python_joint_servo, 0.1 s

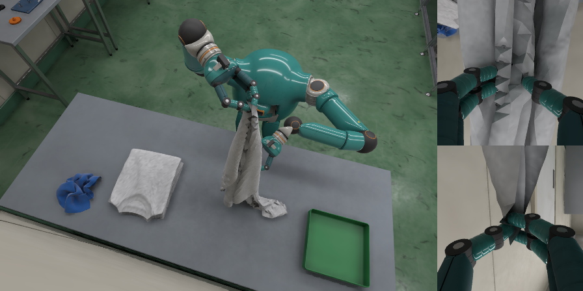R joints 154 40 -34 27 -89 82 74, 588 -33 735, 55 78 -30, -82 58 -1, 0, tips 0 -4 142, 12 5 144, -12 8 145. L joints 108 67 -59 130 -134 61 158, 544 15 310, 76 -52 -38, 57 82 0, 30, tips 0 24 145, 12 -24 146, -12 -23 146. Torso joints 404. Base. Camera 961 -3 1218, -45 -13 -88, -28 96 1
right.servo_j([2.688, 0.694, -0.586, 0.465, -1.552, 1.432, 1.289])
right.gripper.move(0.000)
right.move_thumb(0.000, -0.004, 0.142)
right.move_index(0.012, 0.005, 0.144)
right.move_middle(-0.012, 0.008, 0.145)
left.servo_j([1.879, 1.178, -1.030, 2.273, -2.337, 1.060, 2.756])
left.gripper.move(0.030)
left.move_thumb(0.000, 0.024, 0.145)
left.move_index(0.012, -0.024, 0.146)
left.move_middle(-0.012, -0.023, 0.146)
torso.move(0.404)
base.move(0.000, 0.000, 0.000)

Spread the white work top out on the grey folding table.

right.servo_j([2.682, 0.697, -0.585, 0.474, -1.551, 1.430, 1.293])
right.move_thumb(0.000, 0.014, 0.131)
right.move_index(0.012, -0.007, 0.137)
right.move_middle(-0.012, -0.009, 0.136)
left.servo_j([1.887, 1.173, -1.047, 2.265, -2.347, 1.051, 2.764])
left.gripper.move(0.034)
left.move_thumb(0.000, 0.026, 0.146)
left.move_index(0.012, -0.025, 0.147)
left.move_middle(-0.012, -0.026, 0.147)
